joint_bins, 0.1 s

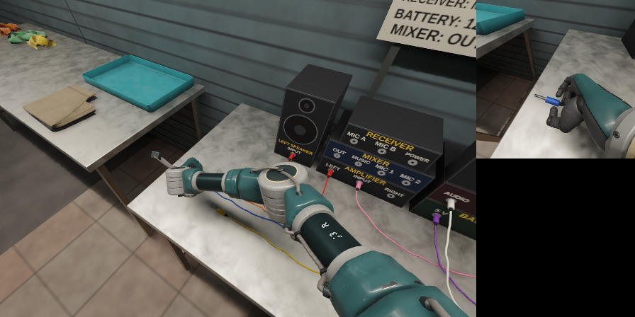R joints 65 -6 -105 54 -157 57 -41, 656 179 -3, 31 43 -85, 81 -58 0, 13, tips 17 27 106, 18 67 108, 7 43 74, -10 40 66, -22 39 60. Torso joints 712. Base. Camera 133 -5 652, 67 -3 -74, -5 -100 0

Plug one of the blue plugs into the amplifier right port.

128 128 128 128 128 128 128 29 128 130 128 128 126 128 128 128 128 128 128 128 128 128 128 128 128 128 128
